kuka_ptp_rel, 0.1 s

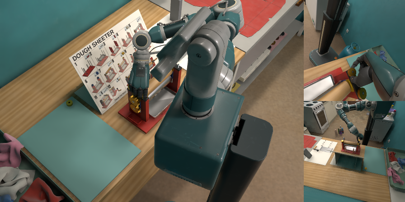R joints 30 84 -51 116 114 -69 -90, 319 -266 193, 0 0 -100, -32 95 0, 11, tips 9 28 124, 21 64 126, 6 45 69, -10 41 62, -22 41 56. Torso joints 843. Base. Camera -39 460 1220, 25 -55 -80, -91 -41 0

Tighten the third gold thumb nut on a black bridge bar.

GRIP(0.5)
